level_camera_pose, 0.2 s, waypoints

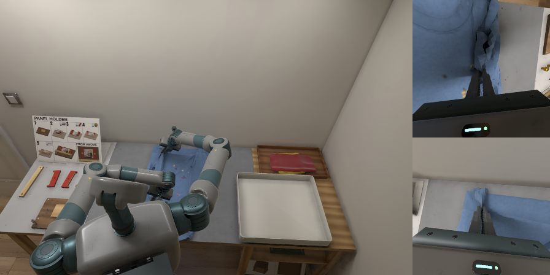R -266 1322 1203, -44 84 31, 89 45 4, 5. L -286 1322 805, -44 90 2, -90 -44 4, 8. Base. Camera 1349, 1 70 71, 100 -2 0
R433831551456584531589545504005 L428831451456590502410456504008 B500500500

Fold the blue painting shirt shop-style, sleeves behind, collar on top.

R433831551457585531590544504034 L428831451456590502410456504034
